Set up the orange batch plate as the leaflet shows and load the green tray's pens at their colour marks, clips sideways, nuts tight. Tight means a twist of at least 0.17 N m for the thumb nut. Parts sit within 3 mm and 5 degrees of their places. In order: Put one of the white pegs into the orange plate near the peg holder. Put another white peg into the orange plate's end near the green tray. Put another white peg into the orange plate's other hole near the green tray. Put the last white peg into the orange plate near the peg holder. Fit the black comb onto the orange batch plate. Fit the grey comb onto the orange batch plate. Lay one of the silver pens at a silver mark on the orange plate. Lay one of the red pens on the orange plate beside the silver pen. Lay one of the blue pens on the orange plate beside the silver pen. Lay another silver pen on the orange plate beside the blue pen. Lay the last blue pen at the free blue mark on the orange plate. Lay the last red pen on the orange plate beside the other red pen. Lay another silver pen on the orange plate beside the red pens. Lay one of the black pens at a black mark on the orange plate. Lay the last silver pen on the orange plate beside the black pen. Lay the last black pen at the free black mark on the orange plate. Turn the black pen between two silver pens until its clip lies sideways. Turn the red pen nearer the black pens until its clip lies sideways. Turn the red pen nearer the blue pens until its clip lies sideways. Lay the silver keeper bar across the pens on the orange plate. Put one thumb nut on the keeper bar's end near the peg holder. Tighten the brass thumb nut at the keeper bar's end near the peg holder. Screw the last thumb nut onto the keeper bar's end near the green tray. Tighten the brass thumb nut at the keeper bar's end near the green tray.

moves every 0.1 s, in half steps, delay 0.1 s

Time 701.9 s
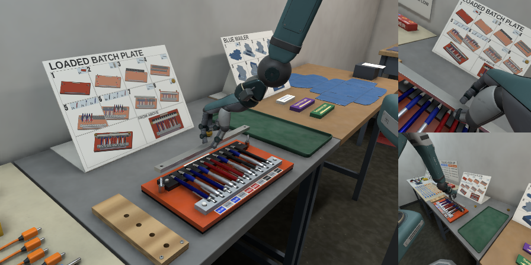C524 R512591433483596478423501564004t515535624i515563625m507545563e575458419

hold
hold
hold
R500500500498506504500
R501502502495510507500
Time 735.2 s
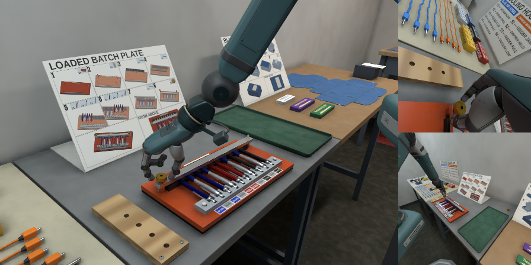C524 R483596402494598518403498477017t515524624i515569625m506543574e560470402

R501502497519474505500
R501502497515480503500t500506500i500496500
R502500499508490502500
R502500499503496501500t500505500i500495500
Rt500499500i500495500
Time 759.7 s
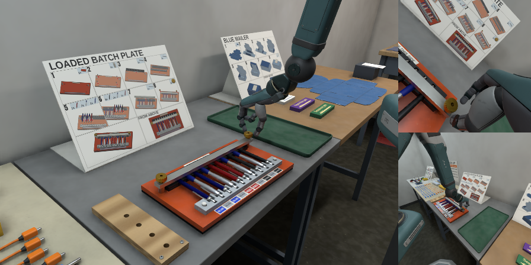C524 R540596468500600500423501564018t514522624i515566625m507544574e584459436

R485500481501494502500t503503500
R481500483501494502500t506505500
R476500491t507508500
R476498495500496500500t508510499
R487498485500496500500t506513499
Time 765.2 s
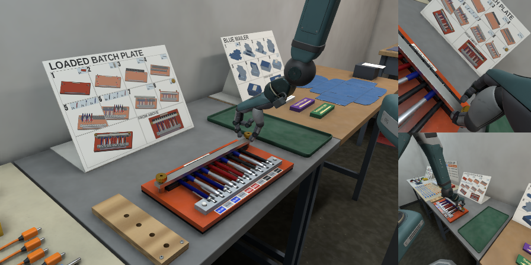C524 R541596458500600500419500559013t517528624i516569626m507544575e583457433

R515502522499508498500i499499500
R523502519499508498500
R527500510i498494499
R524500505500504500500i499491498
R514502517499506498500i500489498
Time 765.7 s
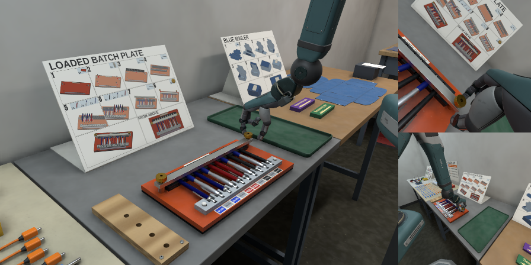C524 R546596463500600500423499563020t515524624i514576626m507544575e585457435

R500502532499506498500i501489498
R472500532500502500500i501493499
R452500520500496500500i500501500
R462500498500492500500i500503501
R481498483500494500500i500504501
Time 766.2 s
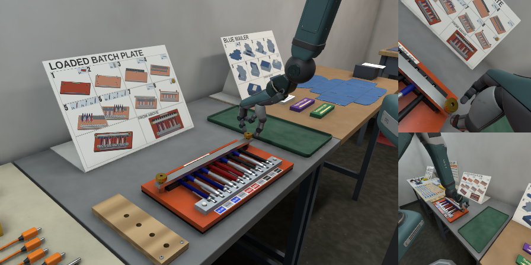C524 R540596468500600499423501564018t513522625i515566625m507544574e583459437

R486498480501494502500t504503500
R481500483501494502500t507504500
R476500491500496500500t508507499
R476498495500496500500t508510499
R487498485501494502500t505513498
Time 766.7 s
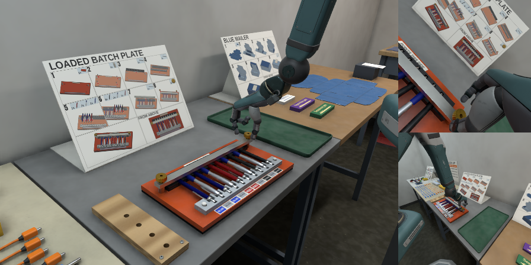C524 R535596464501600500419501559024t517518625i515569625m507544575e581459435

R501500469501494502500t502513498
R528500468500498500500t500507499
R547500482500504500500t497499501
R538500502500508500500t496496501
R521502516500508500500t497496501
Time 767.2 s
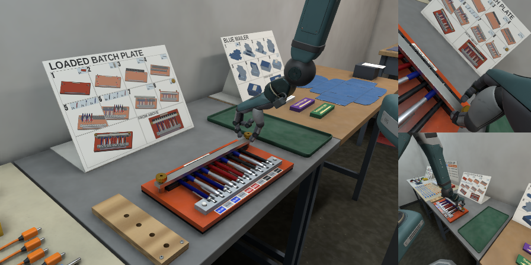C524 R541596459500600500419500559014t517528624i515570626m507544575e583458433

R516502521499506498500
R522502518499506498500i499495499
R525500511500506500500t500499500i499493499
R525500507500506500500i500490499
R514502517499506498500i501489499
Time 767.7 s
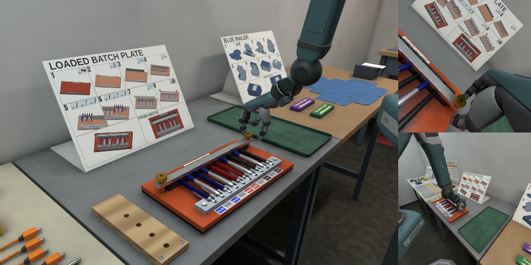C524 R545596463499600500423499563020t515525625i514576626m507544575e585457435

R500502532499506498500i502489499
R472500532500502500500i501493499
R453500518500496500500i500501500
R462500498500492500500i500504500
R479498484500492500500
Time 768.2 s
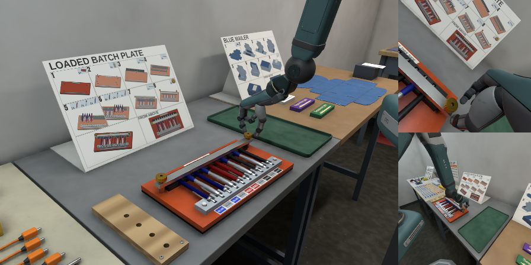C524 R540597468500600499423501564017t513523625i515566625m507544574e583459437

R485498481501494502500
R481500483501494502500t506505499
R478500490t508508499
R476498495500496500500t508511499
R487498485500494500500t506513498
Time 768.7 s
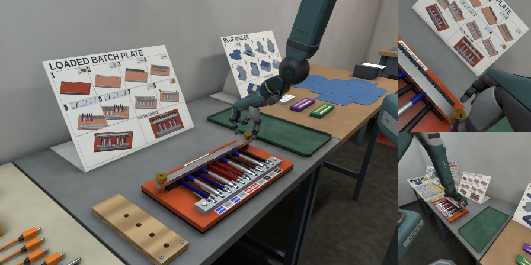C524 R536596464500600500420500559025t515516625i516569625m507544575e581459435

R499500470501494502500t503514498
R526500469500498500500t500507499
R548500480500504500500t497499501
R536500491t496496501
Rt497496501
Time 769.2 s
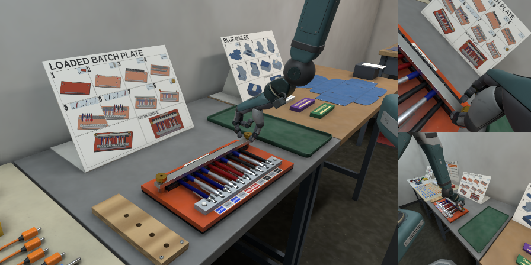C524 R541596458500600500419500558014t517528624i516569625m507544575e583458433

R502502499i499499500
hold
R504500502
R506500510500504500500i499498500
R509500520500506500500
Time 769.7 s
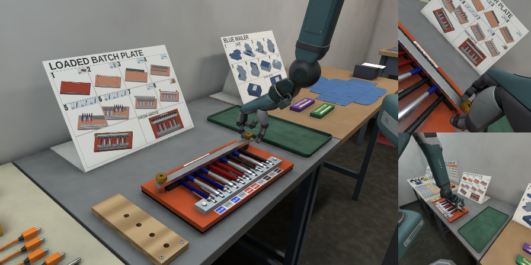C524 R542596458500600500419500558018t515525625i516571626m507544575e583458433

R516502523500508500500i498497500
R522502522499508498500
R527502515499508498500i498493499
R527500507500506500500i500490498
R517500518500506500500i501489498
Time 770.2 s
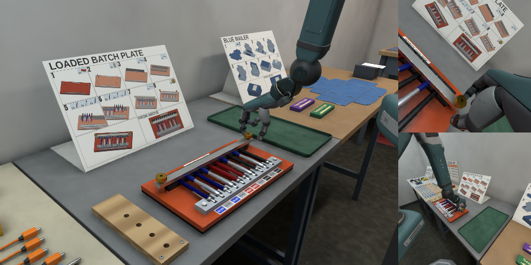C524 R546596463500600500423500564020t515524625i514575626m507544575e585458436

R501500530499506498500i501488498
R477500513500498500500
R463498487500490500500i500501500
R473498481i500504501
R489498493500496500500i500504501
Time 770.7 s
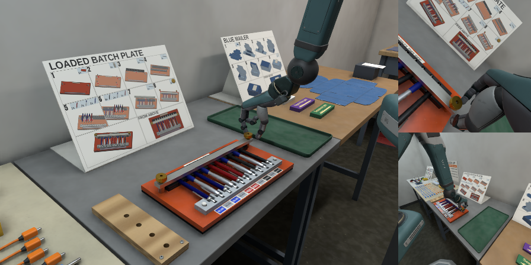C524 R541596464500600500421500562015t515524625i515566625m507544575e583458435

R497500499
hold
hold
hold
R499500498508490498500
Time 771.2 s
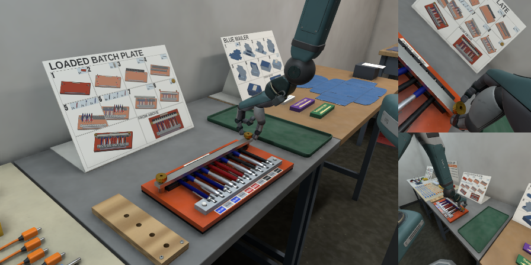C524 R541596463500600500421500561017t515525625i515569626m507544575e583458435

R499500498515476494500
R500502496522466490500
R499502494525462488500
R499502494525462488500
R499502494524466489500
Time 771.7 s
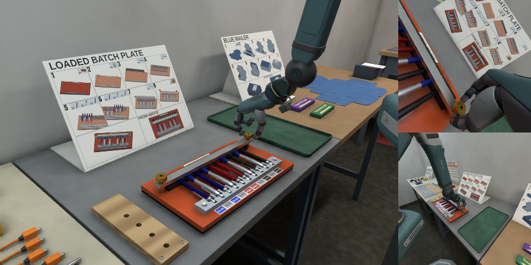C524 R541596463506598518408498538017t515525625i515569626m507544575e582459434

R500502496518474492500
R498500497513480495500t500506500i500494500
R499500498507488496500
Rt500506500i500494500
R500500500500500500500t500502499i500498499
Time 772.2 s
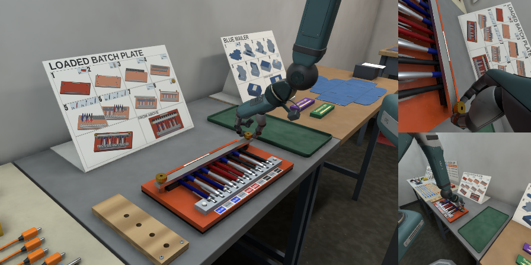C524 R540597463507594532402500520011t515528625i515565626m507544575e581459434

Rt501515495i502485495m500500498
Rt503528489i505472488m500500497
R500500500498502501500t504537483i507464482m500500497
R499500503492512502500t504535484m500500497
R499498503484520504500m500500497
R499498503481526506500m500500497
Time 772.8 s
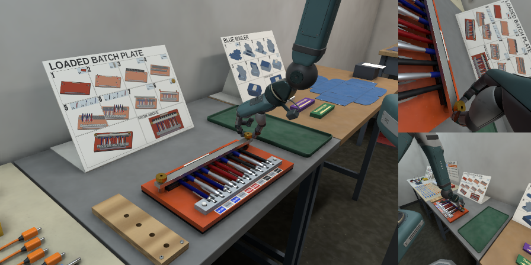C524 R541597463507596526404500528008t515531624i516563625m507544570e581459434

R500500504481528506500t504535484m500500497
R500498504482526508500
R500498504483526507500i506466483m500500497
R501500506484528509500
R503500505483528510500t509536484m500500497
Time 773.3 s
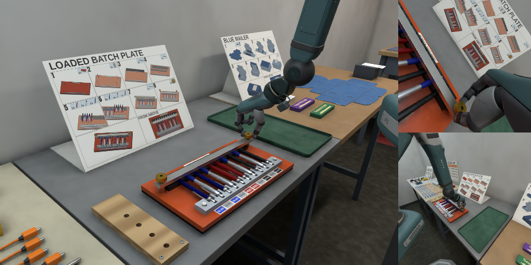C524 R540597463504600507414500551007t511530624i516562625m507544566e582459435

R503498505484528509500
R505500504485528511500
R505500504486528512500t513536483i506467483m500501498
R505500504486528512500
R506500506486528512500
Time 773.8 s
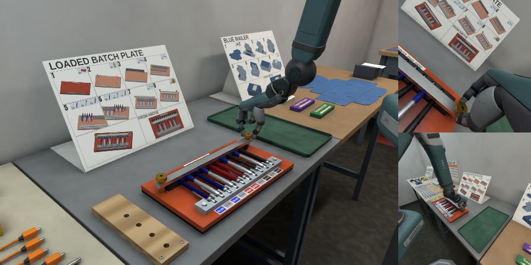C524 R540597463492599492432500573007t508531624i516561625m507545562e583459436

R507500505487528514500
R506500503488526516500t516535483i506468483
R506502503488526516500
R508502502489526518500
R508502502491524517500
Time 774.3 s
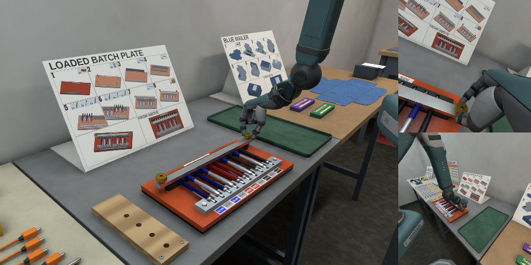C524 R540597463476596486449500586007t508531623i516562625m507545562e582460438

R506500503494516510500t517535484
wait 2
Rt514527490i504474489
Rt505510498i501491497
Rt500499500i500501500
Rt500497500i500503500
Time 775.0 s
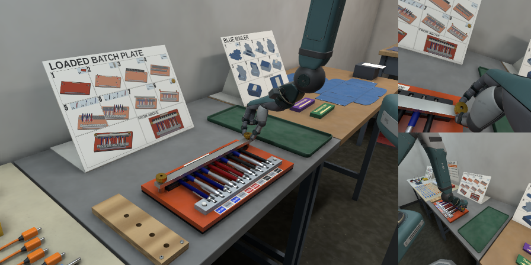C524 R541597463471595485455500589009t508530623i516564625m507545562e582461438

Rt500495500i500504500
Rt504494500i500505499m500499505
Rt505496501i499505500m500498507
Rt505498501i499501500m500498508
Rt503500501m499500506
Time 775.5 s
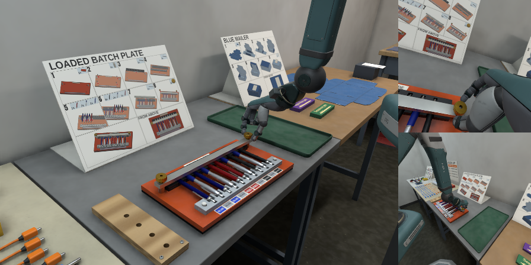C524 R541597463471595485455500589018t513524624i515570625m507543569e582461439

R497500499506488494500m499501505
R496500498514474485500t501501500m500500502
R496498498520464479500m500500502
R494498497524456477500
R493500495526452476500
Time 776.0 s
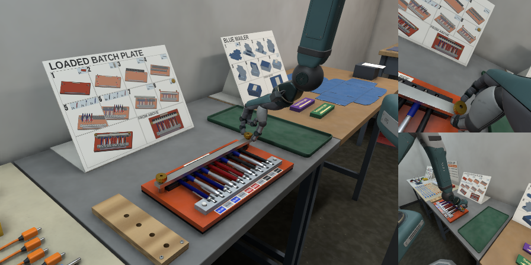C524 R541597463485598492438496578016t515525624i515569625m506543574e582460437

R494500494526452476500
R497498495524454477500
R497498495522458478500
R495500496516468484500
R496500498512476489500t501505500i500496500
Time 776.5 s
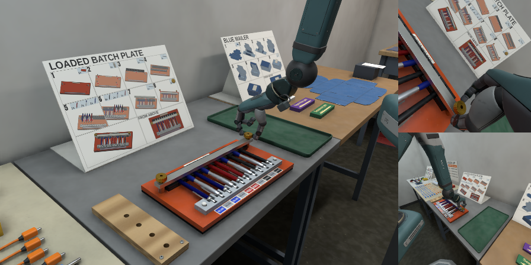C524 R541597463505599513411499545016t515525624i515569625m506543574e582459434

R499500498508486493500
Rt501505500i500496500
Rt500499500i500496500
Rt501507498i501494498
Rt502521493i503481493m500500497
Rt504533486i505470486
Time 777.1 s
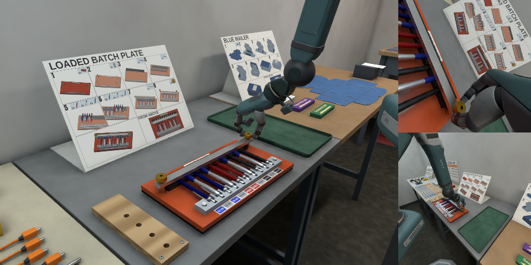C524 R541597463508598518407500537009t515529624i516564625m506543573e582459434

Rt504536484i505468484m500500497
R500500500498502501500m500500497
R501498502493512504500m500500497
R500498504486522508500t506534484m500500497
R500498504483528510500m500500497
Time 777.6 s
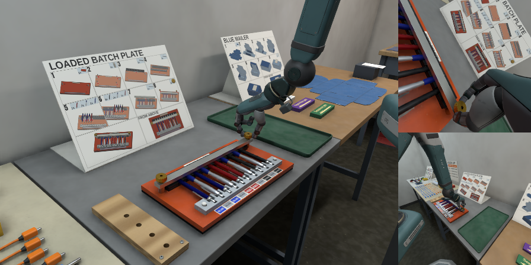C524 R541597463506599512411500545007t512531624i517563624m506543568e582459434

R500498504483530510500
R503498505483528510500t510534484i504469485m500500497
R503498505485528511500
R503500505486528512500
R506500506486528512500t510534484m500501498
